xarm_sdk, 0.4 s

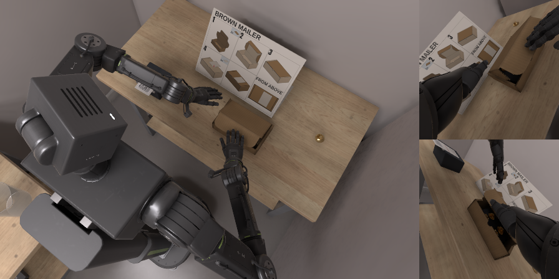R 372 -157 101, 15 9 -98, 84 51 18, 24, tips 47 87 62, 23 121 82, 3 128 86, -15 122 82, -33 103 71. L 454 30 148, -7 -2 -100, -91 42 6, 25, tips 47 -87 63, 22 -120 81, 4 -129 86, -15 -121 82, -33 -102 74. Base. Camera 75 -285 1200, 26 19 -95, 58 -82 -1
right.set_servo_cartesian([372.3, -157.4, 101.5, 169.7, -0.1, 121.3])
right.set_gripper_position(258)
right.move_thumb(47.2, 87.2, 62.4)
right.move_index(22.7, 120.6, 81.6)
right.move_middle(3.4, 127.9, 86.1)
right.move_ring(-14.5, 121.7, 82.2)
right.move_little(-33.4, 103.4, 71.4)
left.set_servo_cartesian([454.4, 30.5, 147.9, 176.6, -2.8, -114.7])
left.set_gripper_position(264)
left.move_thumb(46.7, -86.8, 62.8)
left.move_index(22.4, -120.3, 80.8)
left.move_middle(3.8, -128.7, 85.8)
left.move_ring(-15.3, -121.1, 81.7)
left.move_little(-33.1, -101.7, 73.7)
base.move(0.0, 0.0, 0.0)

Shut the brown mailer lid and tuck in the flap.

right.set_servo_cartesian([373.6, -158.0, 100.8, 169.8, -0.2, 121.3])
right.set_gripper_position(249)
right.move_thumb(46.3, 86.6, 63.0)
right.move_index(22.6, 120.5, 81.6)
right.move_middle(2.6, 126.7, 88.0)
right.move_ring(-14.5, 122.7, 81.1)
right.move_little(-33.3, 103.5, 71.3)
left.set_servo_cartesian([498.2, -60.1, 116.3, 169.5, -15.6, -109.2])
left.move_ring(-16.2, -121.0, 82.0)
left.move_little(-34.0, -103.1, 71.4)
base.move(0.1, 0.2, 0.0)
